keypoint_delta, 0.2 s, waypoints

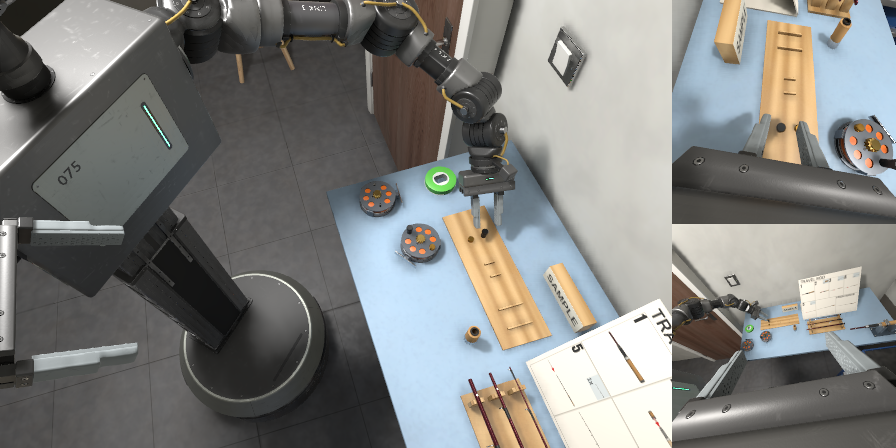R -234 369 149, 77 58 27, 32 1 -95, 110. L 263 933 516, 7 76 -64, -99 0 -11, 37. Base. Camera 999, -8 87 49, 100 9 0

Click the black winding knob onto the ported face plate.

R500500499 L500526493500500501500500501 B500500500
